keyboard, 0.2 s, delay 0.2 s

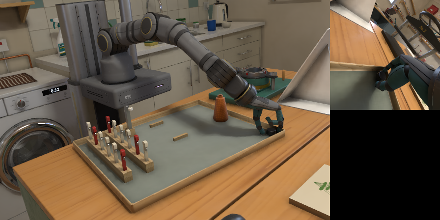R 263 383 765, 14 99 -3, 97 -14 -19, 19, tips 12 17 104, 13 62 105, 5 36 62. Base. Camera 1264, -3 36 93, 100 9 0

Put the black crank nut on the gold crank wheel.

> x11 thumb 0 2 0 index 0 -3 0
